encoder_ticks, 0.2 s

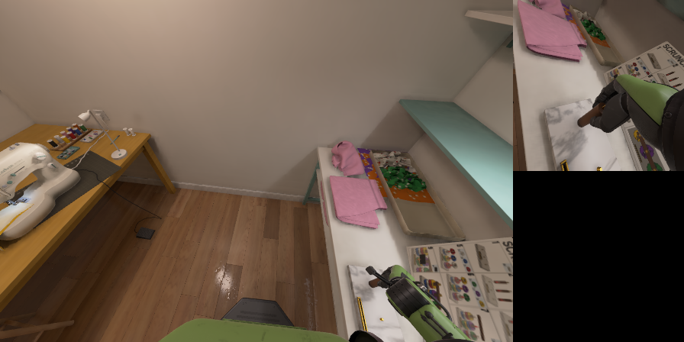R joints -38 50 115 -64 88, 283 -434 862, -1 -1 -100, 62 -78 0, 15, tips 16 31 124, 23 62 125, 6 60 125, -10 43 56. Torso joints 823. Base. Head 5 48. Camera 127 5 1576, 67 6 -74, 9 -100 0
1618,2617,3358,1318,3047,15,16,31,124,23,62,125,6,60,125,-10,43,56,823,0,0,2048,2104,2594

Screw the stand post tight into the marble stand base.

1624,2609,3362,1306,3042,0,29,60,112,20,43,117,6,49,120,-10,42,56,823,0,0,2048,2105,2596
